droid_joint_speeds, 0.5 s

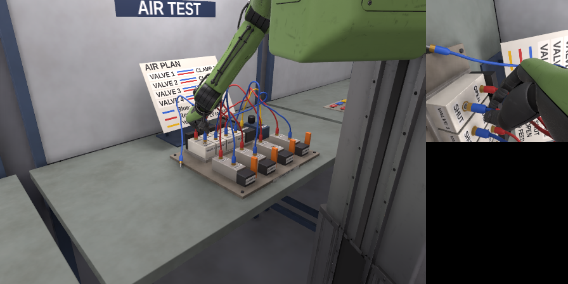R joints -55 66 96 -64 79, 121 -631 978, -50 -43 -75, 70 -71 -6, 0, tips 20 37 125, 21 55 125, 6 33 91, -11 41 109. Torso joints 934. Base. Camera 300 370 1361, -19 -90 -39, -98 20 0

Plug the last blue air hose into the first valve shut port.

[0.01, -0.01, 0.02, -0.02, -0.01, 1.00, 0.000, 0.000, 0.000, 0.000, 0.000, 0.000, 0.000, 0.000, 0.000, 0.000, 0.000, 0.000, 0.000, 0.000, 0.000, 0.000]
